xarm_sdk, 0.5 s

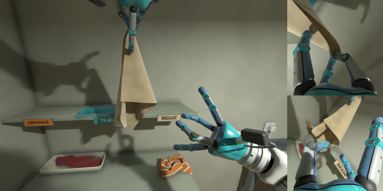R 420 -113 1201, 56 78 26, 81 -58 0, 41, tips 0 -27 123, 96 0 109, 0 27 123, -96 0 109. L 488 32 1469, 93 16 -34, -14 99 8, 0, tips 0 3 124, 75 0 122, 0 -4 127, -75 0 122. Base. Head 0 12. Camera 169 0 1326, 98 0 -21, 0 -100 0
right.set_servo_cartesian([419.5, -112.9, 1200.6, -0.2, -75.1, -125.5])
right.set_gripper_position(275)
right.move_thumb(0.0, -27.2, 123.2)
right.move_index(95.9, 0.0, 108.7)
right.move_middle(0.0, 27.0, 123.2)
right.move_ring(-95.9, 0.0, 108.5)
left.set_servo_cartesian([487.5, 32.1, 1468.7, 166.6, 69.2, 175.3])
left.set_gripper_position(0)
left.move_thumb(0.0, 3.3, 124.1)
left.move_index(75.4, 0.0, 121.7)
left.move_middle(0.0, -4.2, 127.1)
left.move_ring(-75.0, 0.0, 121.8)
base.move(0.0, 0.0, 0.0)
head.move(-0.1, 12.1)

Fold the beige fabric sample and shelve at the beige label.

right.set_servo_cartesian([419.5, -112.9, 1200.5, -0.2, -75.1, -125.5])
right.set_gripper_position(273)
right.move_thumb(0.0, -27.0, 123.2)
right.move_index(95.5, 0.0, 109.3)
right.move_middle(0.0, 26.8, 123.1)
right.move_ring(-96.3, 0.0, 108.2)
left.set_servo_cartesian([487.5, 32.1, 1468.8, 166.6, 69.3, 175.3])
left.move_thumb(0.0, -28.0, 96.9)
left.move_index(76.2, 0.0, 121.1)
left.move_middle(0.0, 43.7, 82.0)
left.move_ring(-75.1, 0.0, 121.8)
base.move(-0.1, 0.0, 0.0)
head.move(-0.1, 12.2)
